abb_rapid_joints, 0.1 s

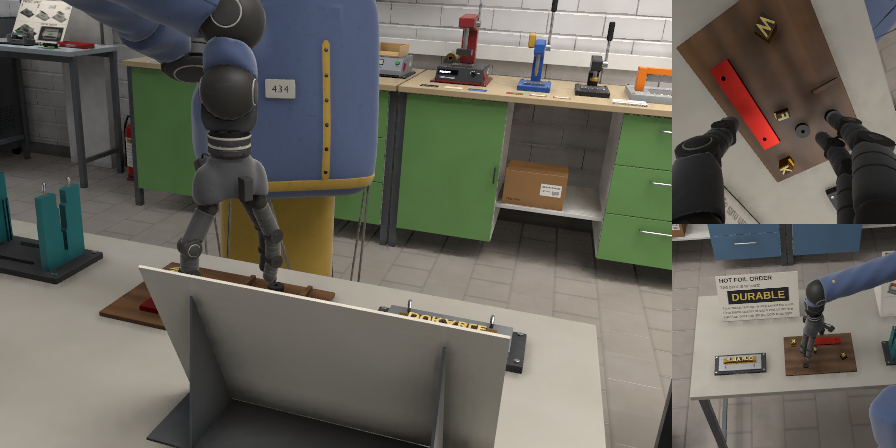R joints 124 38 -125 115 -67 18 48, 702 -224 950, 0 1 -100, -40 92 0, 113, tips 0 -73 182, 15 69 183, -15 56 186. Torso joints 604. Base. Camera 1599 -322 1358, -90 26 -35, 26 97 4
MoveAbsJ [124.1,38.3,-125.5,114.8,-67.2,18.2,48.2], vmax, fine, tool0;
g_MoveTo 113.3;
Set_thumb [0.0,-73.0,182.3];
Set_index [15.2,69.0,183.5];
Set_middle [-15.2,56.5,185.9];
Set_torso [604.3];
Set_base [0.0,0.0,0.0];

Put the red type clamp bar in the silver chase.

MoveAbsJ [124.2,38.3,-125.5,114.8,-67.3,18.2,48.2], vmax, fine, tool0;
g_MoveTo 152.3;
Set_thumb [0.0,-90.6,177.1];
Set_index [15.2,89.7,178.4];
Set_middle [-15.2,84.4,179.8];
Set_base [0.0,-0.1,0.0];
